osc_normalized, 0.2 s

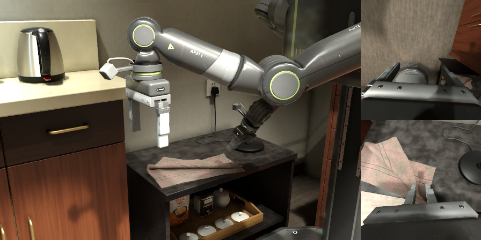R 32 -440 555, 11 -56 -82, -97 -24 3, 24. L 593 -92 826, 0 0 -100, 0 -100 0, 110. Camera 939 556 1083, -53 -80 -30, -83 55 0

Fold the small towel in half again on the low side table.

[0.094, -0.116, 0.035, 0.081, 0.055, 0.159, 0.57, 0.000, 0.000, 0.000, 0.000, 0.000, 0.000, -1.00]
